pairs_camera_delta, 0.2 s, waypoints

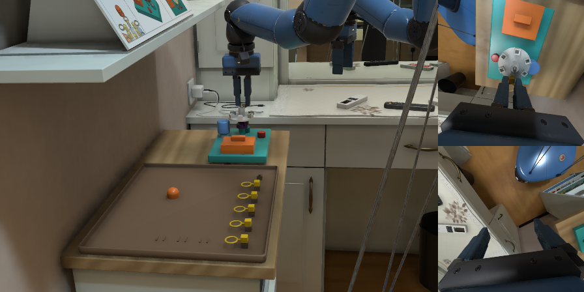R 366 -235 1533, 5 94 34, -48 32 -81, 94. L 63 -121 1377, 5 93 37, -99 -1 15, 15. Base. Camera 481, -5 -94 -34

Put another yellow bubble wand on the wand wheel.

R: position x=+0 y=+0 z=+0 | L: position x=-1 y=-13 z=-16 rotation rx=+0.4 ry=+0.1 rz=-0.1 grip=+12 | base forward=+0 left=+0 turn_left=+0.0
